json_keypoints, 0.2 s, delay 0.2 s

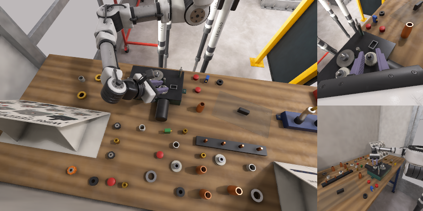R 567 -91 92, -55 62 -56, 74 67 1, 29. Base. Camera 911 -53 609, -44 -7 -90, -16 99 0
{"arm": {"points": [633.0, -164.9, 159.1, 548.5, -107.6, 91.4, 585.1, -74.5, 91.8]}, "base": [0.0, 0.0, 0.000]}

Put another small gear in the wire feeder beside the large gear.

{"arm": {"points": [685.0, -131.4, 192.7, 617.9, -79.4, 102.5, 670.1, -47.6, 102.7]}, "base": [0.1, 0.1, 0.000]}
